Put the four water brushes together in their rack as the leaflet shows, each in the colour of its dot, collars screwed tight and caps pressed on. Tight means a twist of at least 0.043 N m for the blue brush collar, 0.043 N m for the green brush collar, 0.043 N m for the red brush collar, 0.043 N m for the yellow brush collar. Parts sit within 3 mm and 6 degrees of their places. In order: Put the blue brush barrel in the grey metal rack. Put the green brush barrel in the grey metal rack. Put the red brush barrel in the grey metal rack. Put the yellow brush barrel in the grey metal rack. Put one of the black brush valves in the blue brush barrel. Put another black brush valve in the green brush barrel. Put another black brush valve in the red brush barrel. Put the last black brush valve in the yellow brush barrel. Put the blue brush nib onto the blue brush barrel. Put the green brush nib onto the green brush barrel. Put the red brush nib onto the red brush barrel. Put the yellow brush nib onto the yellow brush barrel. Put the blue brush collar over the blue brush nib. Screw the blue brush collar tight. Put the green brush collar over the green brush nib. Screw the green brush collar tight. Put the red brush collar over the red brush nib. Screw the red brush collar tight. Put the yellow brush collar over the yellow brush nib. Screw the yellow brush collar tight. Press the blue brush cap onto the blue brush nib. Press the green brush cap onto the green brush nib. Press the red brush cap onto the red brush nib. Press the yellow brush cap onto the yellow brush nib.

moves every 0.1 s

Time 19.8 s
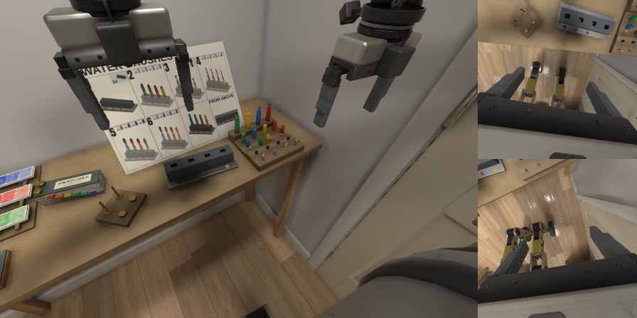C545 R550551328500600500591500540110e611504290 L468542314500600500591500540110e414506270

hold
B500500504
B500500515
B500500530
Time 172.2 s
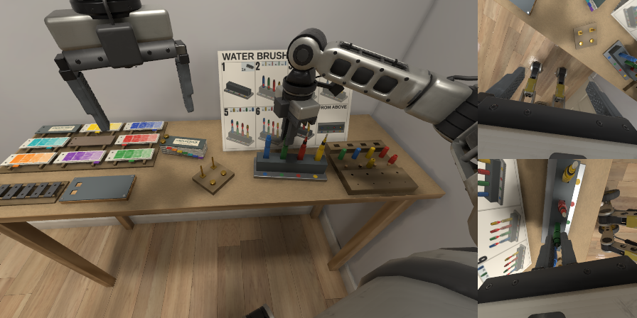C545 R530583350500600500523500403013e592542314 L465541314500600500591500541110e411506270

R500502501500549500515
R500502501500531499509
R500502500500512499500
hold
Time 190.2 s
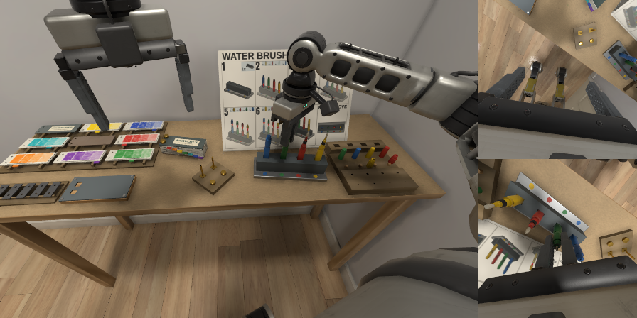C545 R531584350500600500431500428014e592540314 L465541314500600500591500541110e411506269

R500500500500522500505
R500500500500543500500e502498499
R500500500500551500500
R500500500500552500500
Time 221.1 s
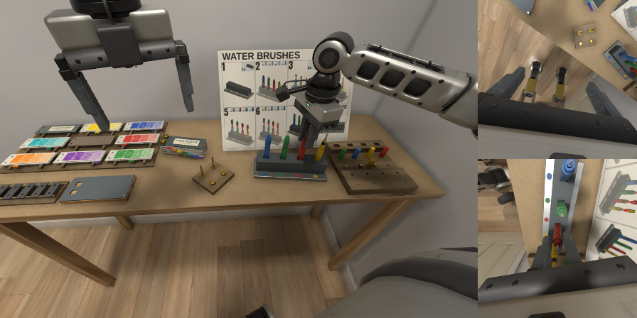C545 R542585349500600500462500592022e600540307 L465541314500600500591500541110e411506270

R500500500500443500500
R500500500500443500500e501495500
R500500500501444500500
R500500500501444500500
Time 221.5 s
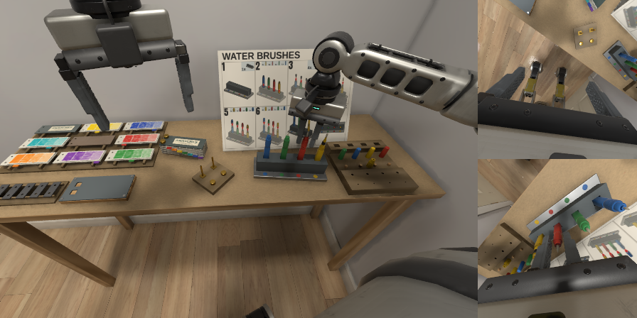C545 R543584349500600500406500533022e601538307 L465541314500600500591500541110e411506269

R500500500500444500500
R500500500500444500500
R500500500500444500500
R500500500500448500500
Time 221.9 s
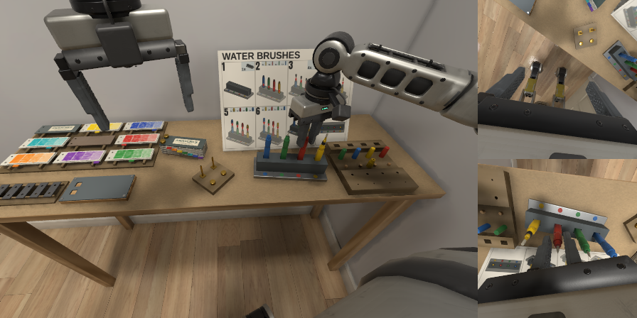C545 R543584349500600500412500453022e601539307 L465541314500600500591500541110e411506269

R500500500500467500500
R500500500500488500500
R500500500500498500500
R500500500500500500478
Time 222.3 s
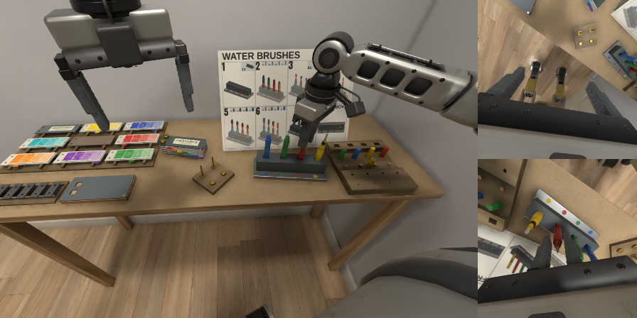C545 R543584349500600500429500429022e600539307 L465541314500600500591500541110e411506269

hold
hold
hold
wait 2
R500500500500522500505
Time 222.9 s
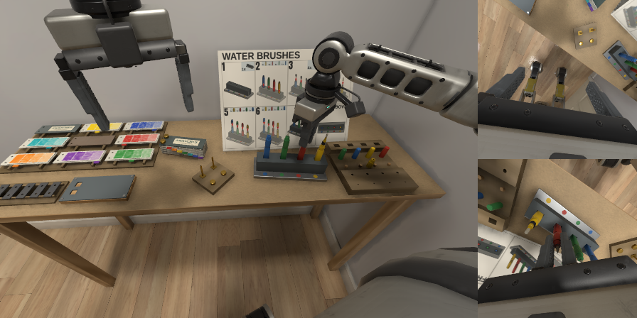C545 R542584349500600500427500432013e600539307 L465541314500600500591500541110e411506269

R500500500500544500500
R500500500500552500500
R500500501500553500500
R500500501500553500500e499498501
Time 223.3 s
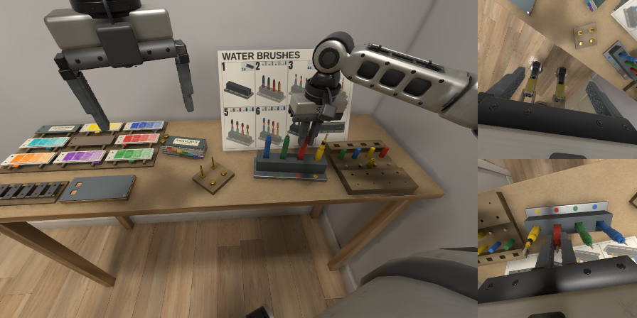C545 R542584349500600500400500502013e600539307 L465541314500600500591500541110e411506269

R500500500500553500500
R501500500501553500500
R501500500500553499500
R501500501500553499500
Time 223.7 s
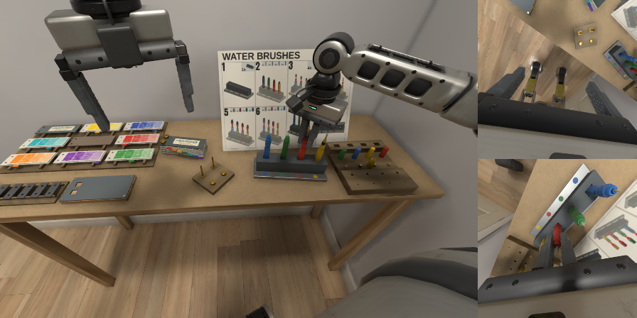C545 R542585349500600500431500572013e601539307 L465541314500600500591500541110e411506270

R500500500500553499500
R501500500500553500500
R501500500500553500500
R501500500500554499500e501497500
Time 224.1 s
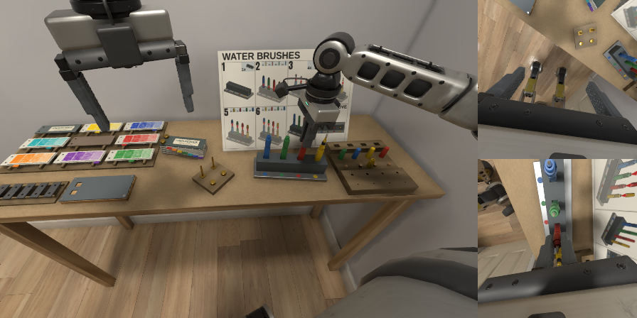C545 R542585349499600500502500600013e601540307 L465541314500600500591500541110e411506269

R500500500500554499500
R501500500500553500500
R501500500500553500500
R501500500499553500500
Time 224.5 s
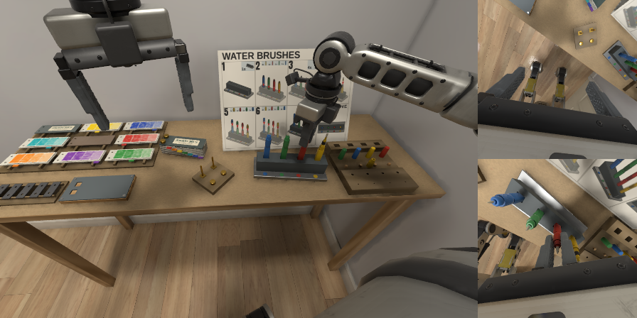C545 R542584349499600500573500569013e601539307 L465541314500600500591500541110e411506269

R500500500499553499500
R500500500500553499500
R500500499500553500500
R501500499500553500500
